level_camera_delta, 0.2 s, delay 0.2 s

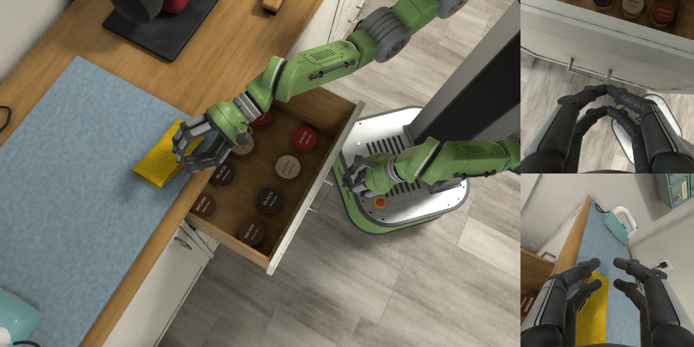R -147 793 287, -77 28 -57, -51 -80 31, 18, tips 18 -17 147, 18 17 147, -18 17 146, -18 -17 147. L 242 987 298, -40 91 11, 26 0 97, 0, tips 18 4 146, 18 -5 146, -18 -5 146, -18 5 146. Camera 1760, 1 95 31, 100 -1 0

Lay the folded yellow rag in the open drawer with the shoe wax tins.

R484496513490512471500t500501500i500500500m500500500r500499499 L500500500t500474483i500537473m500537473r500463473
